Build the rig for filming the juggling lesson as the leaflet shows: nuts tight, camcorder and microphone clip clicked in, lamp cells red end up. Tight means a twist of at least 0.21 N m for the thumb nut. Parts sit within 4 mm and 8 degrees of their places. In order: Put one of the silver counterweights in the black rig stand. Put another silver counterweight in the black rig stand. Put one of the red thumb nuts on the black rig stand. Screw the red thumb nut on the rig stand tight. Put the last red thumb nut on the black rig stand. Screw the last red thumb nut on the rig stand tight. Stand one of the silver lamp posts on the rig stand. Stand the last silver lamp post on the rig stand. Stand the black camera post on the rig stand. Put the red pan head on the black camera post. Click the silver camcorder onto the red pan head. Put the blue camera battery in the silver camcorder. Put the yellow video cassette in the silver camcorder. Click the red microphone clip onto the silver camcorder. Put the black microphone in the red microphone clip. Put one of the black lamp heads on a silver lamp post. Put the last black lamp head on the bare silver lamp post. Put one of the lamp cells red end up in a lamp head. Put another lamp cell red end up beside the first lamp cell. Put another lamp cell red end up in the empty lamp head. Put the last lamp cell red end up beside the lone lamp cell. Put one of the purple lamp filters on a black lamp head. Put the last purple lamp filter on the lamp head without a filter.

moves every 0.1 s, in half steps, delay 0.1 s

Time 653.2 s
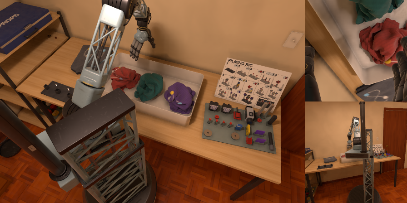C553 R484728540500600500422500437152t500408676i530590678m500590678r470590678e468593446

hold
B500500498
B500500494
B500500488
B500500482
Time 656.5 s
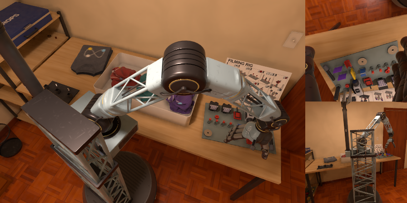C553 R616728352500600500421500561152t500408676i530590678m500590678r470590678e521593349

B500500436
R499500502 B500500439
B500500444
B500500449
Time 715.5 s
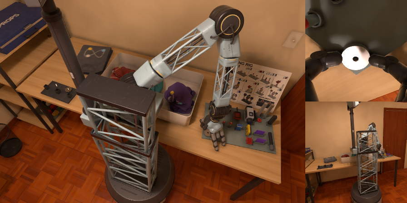C553 R592792408500600500551500414045t500464659i530612667m500532659r470615666e576614442

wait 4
R500502500
hold
hold
Rt500504499m500495499
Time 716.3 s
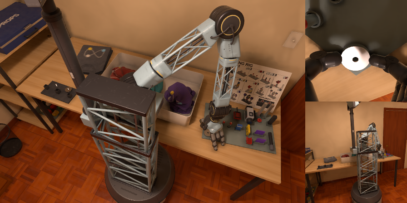C553 R592792408500600500551500414046t500463658i530607670m500533660r470609670e576614442

Rt500506498i500498501m500491497r500505497
Rt500508497i500495503m500488496r500503498
Ri500492504m500488496r500501499
Rt500508498i500492504r500498501
R497500501i500492504r500496502
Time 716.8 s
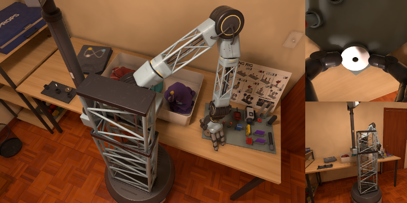C553 R592792408500600500551500414044t500464657i530604671m500532659r470610669e576614442

R497496501i500492504r500494503
R497492501r500493504
R498488499i500493503r500493504
R498486499t500509497m500487496r500493503
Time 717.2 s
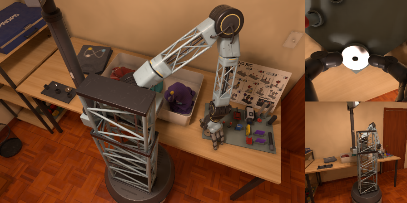C553 R592791408500600500551500414043t500465658i530598675m500531659r470603672e575613442

R497484501
R499482502t500510497r500496502
R499480502
R500478500
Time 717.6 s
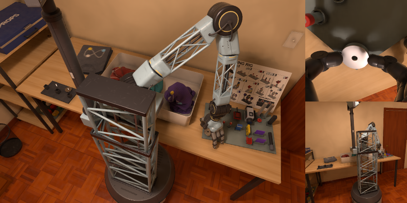C553 R591788408500600500551500414042t500465659i530595676m500530659r470597675e573611443

R500478500
R501476498
R502476501
hold
